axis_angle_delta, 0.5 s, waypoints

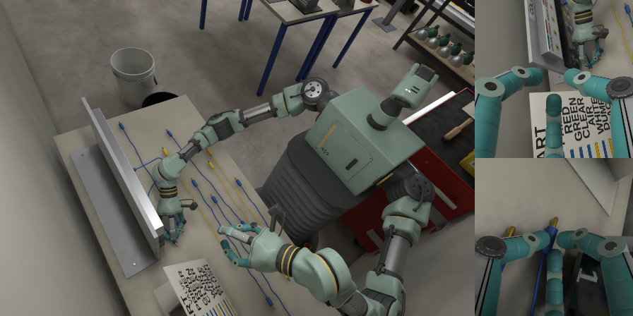R 647 -116 20, 28 72 -63, 92 -2 38, 11, tips 0 -13 144, 11 6 144, -13 8 145. L 587 37 377, 30 -75 -59, -95 -21 -22, 25, tips 0 21 146, 18 -10 147, -18 -10 146. Base. Camera 788 140 1018, -44 -35 -83, -81 56 20

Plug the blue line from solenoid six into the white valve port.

right position: -1.2 0.1 3.3; rotation: -0.03 -1.00 0.07 0.3; gripper: 0.9; thumb: 0.0 0.1 0.1; index: 0.0 0.0 0.1; middle: 0.1 -0.3 0.0
left position: 0.0 0.0 0.0; rotation: 0.92 0.40 0.02 0.1; gripper: 2.5; index: 0.1 -0.1 0.0; middle: 0.0 0.0 0.0
base: 0.0 0.0 0.0
